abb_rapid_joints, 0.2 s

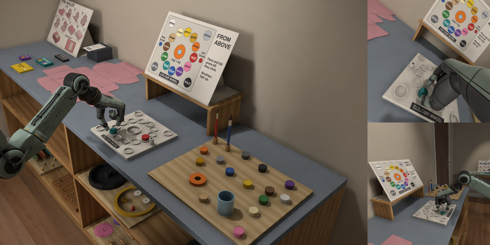R joints -7 10 110 -11 -83 15, 634 48 58, 4 -1 -100, 98 -18 4, 18, tips 21 30 149, 21 80 150, 9 54 76, -13 52 67. Torso joints 559. Base. Camera -131 -1004 831, 64 57 -51, 67 -74 2
MoveAbsJ [-7.1,10.4,110.3,-11.0,-82.8,15.1], vmax, fine, tool0;
g_MoveTo 18.4;
Set_thumb [21.1,29.6,148.7];
Set_index [21.4,80.5,149.6];
Set_middle [8.6,53.8,76.1];
Set_ring [-13.5,52.1,67.2];
Set_torso [559.5];
Set_base [0.0,0.0,0.0];

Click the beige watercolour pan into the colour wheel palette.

MoveAbsJ [-4.9,11.2,113.3,-10.1,-86.4,13.4], vmax, fine, tool0;
g_MoveTo 21.3;
Set_thumb [20.6,27.4,148.7];
Set_index [20.4,82.8,149.7];
Set_middle [8.6,52.8,83.1];
Set_ring [-13.5,50.1,73.2];
